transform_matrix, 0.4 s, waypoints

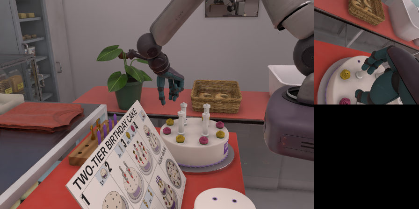R 507 -136 208, -1 0 -100, -18 -98 0, 40, tips 15 19 124, 23 74 125, 6 74 126, -10 40 66, -22 39 59. Base. Camera 107 727 539, 43 -83 -35, -89 -45 -2
matrix: 0.983 -0.182 -0.008 0.507 -0.182 -0.983 -0.004 -0.136 -0.007 0.005 -1.000 0.208; gripper: 0.040; thumb: 0.015 0.019 0.124; index: 0.023 0.074 0.125; middle: 0.006 0.074 0.126; ring: -0.010 0.040 0.066; little: -0.022 0.039 0.059
base: 0.000 0.000 0.000

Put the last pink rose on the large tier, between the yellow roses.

matrix: 0.999 -0.052 -0.008 0.592 -0.052 -0.999 -0.001 -0.029 -0.008 0.001 -1.000 0.195; index: 0.023 0.075 0.125; middle: 0.006 0.075 0.125; ring: -0.010 0.041 0.065; little: -0.022 0.039 0.060
